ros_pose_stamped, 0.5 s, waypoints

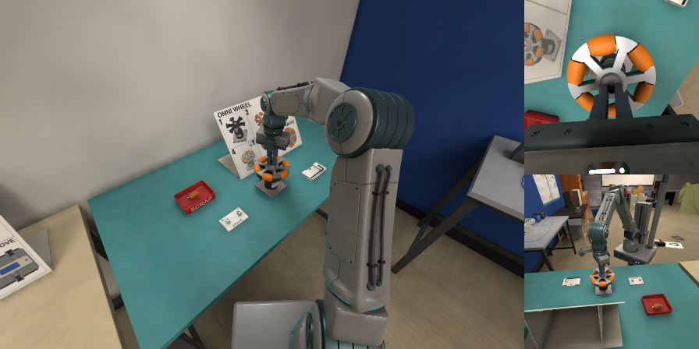R 596 89 147, 1 0 -100, -44 -90 0, 9. Base. Head -2 43. Camera 6 147 621, 73 -2 -68, -3 -100 0
pose: {position: {x: 0.5958, y: 0.0894, z: 0.1471}, orientation: {x: 0.974, y: -0.227, z: 0.003, w: 0.000}}
gripper: {position: 0.0085}
base: {forward: 0.0000, left: 0.0000, turn_left: 0.000}
head: {pan: -0.033, tilt: 0.750}

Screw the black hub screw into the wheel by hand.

pose: {position: {x: 0.5958, y: 0.0895, z: 0.1470}, orientation: {x: 0.688, y: -0.726, z: 0.004, w: -0.004}}
gripper: {position: 0.0004}
head: {pan: -0.035, tilt: 0.750}
